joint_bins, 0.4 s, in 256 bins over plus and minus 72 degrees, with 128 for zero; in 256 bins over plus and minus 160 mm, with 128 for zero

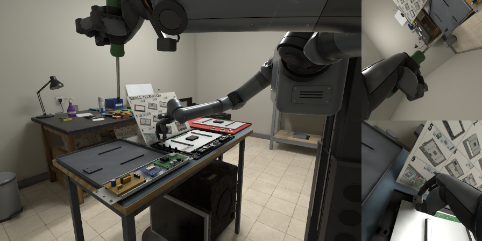R joints 41 30 -54 80 12 -79 87, 669 -164 32, 3 -1 -100, 84 -55 3, 9, tips 16 28 124, 25 64 125, 6 44 70, -13 41 62. L joints 119 144 -120 116 -43 21 40, 514 492 453, 88 45 -12, -44 89 13, 0, tips 23 -36 94, 25 -44 66, 6 -38 65, -13 -38 60. Torso joints 728. Base. Camera 202 795 370, 34 -92 -22, -94 -34 -1

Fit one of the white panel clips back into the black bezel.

128 128 128 128 128 128 128 16 127 126 129 128 129 129 128 128 129 128 127 129 128 128 128 128 128 128 128 0 128 128 128 128 128 128 128 128 128 128 128 128 128 128 128 128
